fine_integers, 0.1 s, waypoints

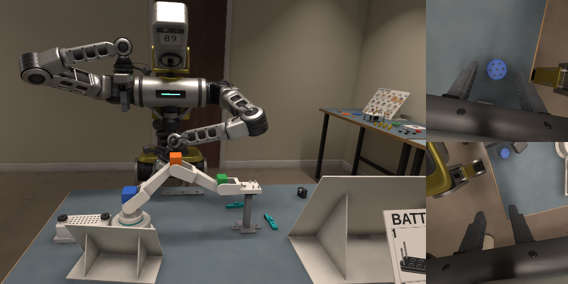R 208 -161 327, 0 0 -100, 100 -6 0, 35. L 260 -81 34, 1 -50 -87, -100 -3 0, 56. Base. Camera 1268 3 513, -95 14 -28, 14 99 4
20811,-16150,32688,22873,21492,7,3496,25985,-8139,3449,19595,-18973,5234,5643,0,0,0

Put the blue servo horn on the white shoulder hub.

20797,-16147,32692,22828,21515,92,3496,26045,-8655,2195,19644,-19026,5214,5566,0,-1,7
